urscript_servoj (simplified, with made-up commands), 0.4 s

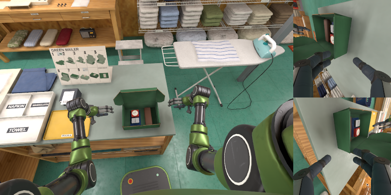R joints 25 4 91 10 -90 -101, 510 -281 125, 26 71 -66, 6 67 74, 53, tips 0 -36 145, 12 35 147, -12 34 146. L joints 7 8 85 10 -86 -96, 548 153 116, 12 -75 -65, 10 66 -75, 53, tips 0 35 145, 12 -35 147, -12 -35 146. Torso joints 816. Base. Camera 102 -14 948, 52 -11 -85, -20 -98 0
right: servoj([0.4284, 0.0783, 1.5953, 0.1691, -1.5717, -1.7621])
right: rq_move(148)
right: set_thumb([0.000, -0.036, 0.145])
right: set_index([0.012, 0.035, 0.147])
right: set_middle([-0.012, 0.034, 0.146])
left: servoj([0.1245, 0.1482, 1.4775, 0.1725, -1.4925, -1.6838])
left: rq_move(148)
left: set_thumb([0.000, 0.035, 0.145])
left: set_index([0.012, -0.035, 0.147])
left: set_middle([-0.012, -0.035, 0.146])
set_torso([0.816])
set_base([0.000, 0.000, 0.0000])

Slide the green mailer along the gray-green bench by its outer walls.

right: servoj([0.3142, -0.0953, 1.6739, 0.1761, -1.4060, -1.8014])
left: servoj([0.0163, 0.0267, 1.5364, 0.1731, -1.3804, -1.7302])
left: rq_move(149)
left: set_middle([-0.012, -0.034, 0.146])
